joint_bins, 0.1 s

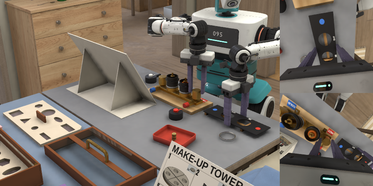R joints 103 -4 -84 66 100 -100 -121, 460 76 76, 0 0 -100, -22 98 0, 41. L joints 113 46 -111 90 106 -87 -64, 503 275 20, 0 0 -100, -97 24 0, 83. Torso joints 204. Base. Camera 1863 886 791, -72 -57 -41, -61 79 -3

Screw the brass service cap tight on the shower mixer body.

126 127 131 127 126 125 85 81 128 128 128 128 128 128 128 146 128 128 128 128
